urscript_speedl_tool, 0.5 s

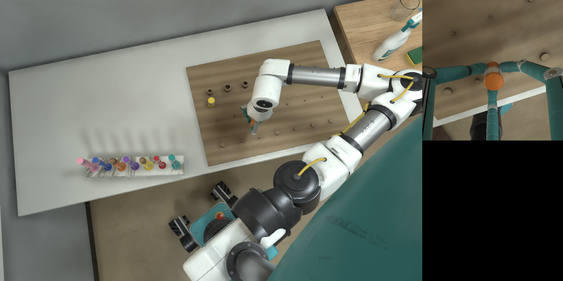R 159 1124 364, 0 100 0, 78 0 -63, 19, tips 0 -16 199, 14 8 199, -13 7 199. Base. Camera 1212, 0 97 26, 100 0 0

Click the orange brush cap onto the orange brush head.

speedl(in_tool([-0.153, -0.136, -0.069, 0.00, 0.00, -0.03]), a=5)
rq_move(249)
set_thumb([0.000, 0.000, 0.000])
set_index([0.000, 0.000, 0.000])
set_middle([0.001, 0.002, 0.000])
set_base([0.000, 0.000, 0.000])
